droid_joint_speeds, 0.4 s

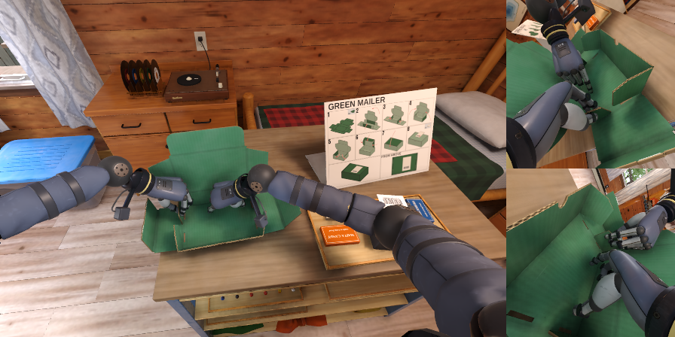R joints 46 27 -65 89 58 -49 -46, 556 -20 21, 40 -2 -92, 3 100 -1, 64, tips 18 -9 123, 21 96 126, 7 43 74, -10 40 66, -22 39 60. L joints 73 38 -94 81 110 -47 -64, 553 113 53, 10 -1 -99, 2 100 -1, 0, tips 15 -39 124, 27 -50 125, 7 -51 123, -10 -43 56, -21 -42 50. Torso joints 759. Base. Head -12 46. Camera 123 -17 633, 68 -15 -72, -22 -98 0

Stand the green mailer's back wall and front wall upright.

[0.13, 0.27, 0.11, 0.66, -0.05, -0.33, 0.58, 0.28, -0.011, -0.008, 0.001, -0.014, 0.036, -0.008, 0.000, 0.000, 0.000, 0.000, 0.000, 0.000, 0.003, 0.000, 0.000, 0.00, 0.00, 0.00, 0.01, 0.00, 0.00, 0.00, 1.00, 0.000, 0.000, 0.000, 0.000, 0.000, 0.000, 0.000, 0.000, 0.000, 0.000, 0.000, 0.000, 0.000, 0.000, 0.000, -0.001, 0.000, 0.000, 0.000, 0.00, 0.00]
